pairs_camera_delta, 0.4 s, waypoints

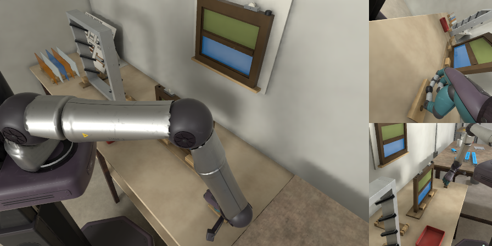R 124 306 890, 29 49 82, -67 -51 54, 5, tips 18 32 106, 19 61 108, 6 44 65, -10 41 58, -21 40 53. Camera 845, 0 -73 -68

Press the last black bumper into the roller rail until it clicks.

position x=+1 y=-6 z=-6 grip=-5 thumb thumb_x=+1 thumb_y=+9 thumb_z=-4 index index_x=+2 index_y=-12 index_z=-6 middle middle_x=+0 middle_y=+1 middle_z=-2 ring ring_x=-1 ring_y=+1 ring_z=-2 little little_x=+0 little_y=+1 little_z=-3
